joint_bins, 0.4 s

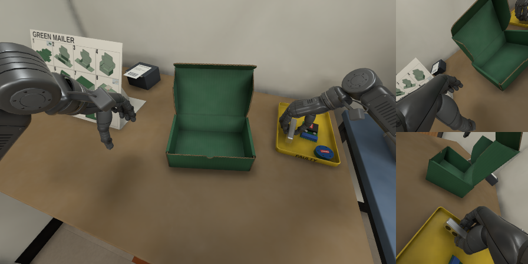R joints 75 49 -52 65 100 -82 -62, 593 -328 815, 0 0 -100, 33 94 0, 15, tips 16 31 124, 21 62 126, 4 60 125, -13 58 123, -28 57 110. L joints 71 47 -36 125 62 -102 41, 473 196 943, 0 0 -100, -97 26 0, 83, tips 15 2 124, 21 -96 125, 4 -96 125, -12 -97 121, -28 -97 106. Torso joints 180. Base. Head 0 37. Camera 164 -1 1262, 69 0 -73, 0 -100 0

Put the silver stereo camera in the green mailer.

144 128 132 129 127 111 139 0 128 128 128 128 127 127 129 127 127 128 128 128 128 128 128 128 128 128 128 128 128 128 221 128 128 128 128 128 128 128 128 128 128 128 128 128 128 128 128 128 128 128 128 128
